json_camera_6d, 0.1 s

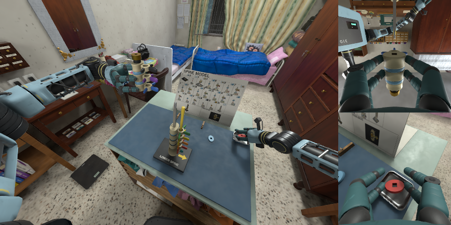R 416 117 644, -11 3 99, 99 -10 11, 38, tips 19 -27 131, 19 27 131, -19 27 131, -19 -28 131. L -99 -109 378, 89 30 -33, 45 -61 65, 39, tips 18 27 131, 19 -29 131, -19 -27 131, -19 27 131. Base. Camera 582, 0 -73 -68
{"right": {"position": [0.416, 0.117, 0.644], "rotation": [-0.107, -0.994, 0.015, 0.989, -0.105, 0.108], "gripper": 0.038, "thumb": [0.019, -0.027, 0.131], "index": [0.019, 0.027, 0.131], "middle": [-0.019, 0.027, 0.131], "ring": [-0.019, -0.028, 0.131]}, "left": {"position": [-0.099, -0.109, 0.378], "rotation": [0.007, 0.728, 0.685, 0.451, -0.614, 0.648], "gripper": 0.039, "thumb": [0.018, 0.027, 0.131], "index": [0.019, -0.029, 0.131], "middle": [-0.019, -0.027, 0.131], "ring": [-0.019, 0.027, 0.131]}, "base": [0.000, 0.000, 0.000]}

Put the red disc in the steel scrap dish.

{"right": {"position": [0.417, 0.129, 0.654], "rotation": [-0.107, -0.994, 0.015, 0.989, -0.104, 0.108], "gripper": 0.037, "thumb": [0.019, -0.027, 0.131], "index": [0.019, 0.027, 0.131], "middle": [-0.019, 0.012, 0.127], "ring": [-0.019, -0.014, 0.128]}, "left": {"position": [-0.099, -0.109, 0.378], "rotation": [0.007, 0.728, 0.685, 0.451, -0.614, 0.648], "gripper": 0.025, "thumb": [0.018, 0.012, 0.126], "index": [0.020, -0.003, 0.122], "middle": [-0.018, -0.002, 0.122], "ring": [-0.018, 0.003, 0.123]}, "base": [0.000, 0.000, 0.000]}
